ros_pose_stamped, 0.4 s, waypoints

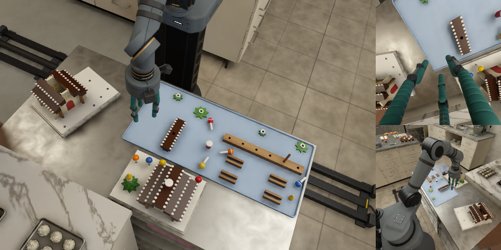R 564 178 126, 1 -2 -100, -29 96 -2, 56. Base. Camera 1060 494 1008, -50 -16 -85, -42 90 8
pose: {position: {x: 0.5638, y: 0.1783, z: 0.1262}, orientation: {x: -0.145, y: 0.989, z: -0.011, w: 0.004}}
gripper: {position: 0.0563}
base: {forward: 0.0000, left: 0.0000, turn_left: 0.000}

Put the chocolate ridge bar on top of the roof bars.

pose: {position: {x: 0.5454, y: 0.2611, z: 0.0986}, orientation: {x: -0.018, y: 1.000, z: -0.004, w: 0.001}}
